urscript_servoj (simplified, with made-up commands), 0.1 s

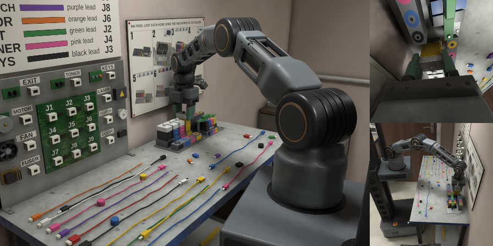R joints 39 58 57 0 65 -119, 531 -380 935, 0 0 -100, -99 17 0, 44. Torso joints 530. Base. Camera 4 690 1301, 42 -85 -32, -90 -44 0
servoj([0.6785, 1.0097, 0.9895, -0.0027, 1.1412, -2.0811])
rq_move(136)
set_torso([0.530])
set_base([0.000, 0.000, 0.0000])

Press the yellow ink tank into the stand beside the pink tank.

servoj([0.6784, 1.0077, 0.9914, -0.0018, 1.1387, -2.0817])
rq_move(163)
set_base([0.000, 0.000, 0.0001])
